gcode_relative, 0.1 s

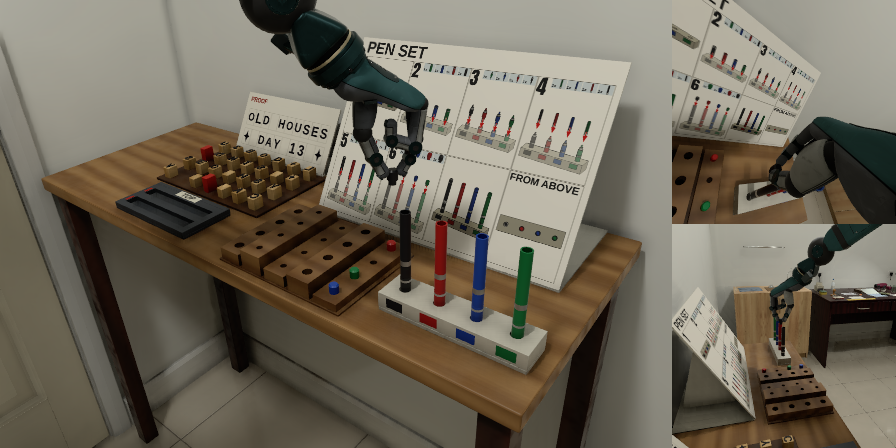R 661 -169 984, 0 0 -100, 96 -30 0, 1, tips 16 37 123, 17 60 124, 7 45 63. Camera 322 -692 1257, 39 78 -48, 88 -48 -7

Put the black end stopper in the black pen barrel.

G91 G1 X-0.4 Y-8.6 Z-0.3 A0.1 B0.0 C-0.9 S0.0
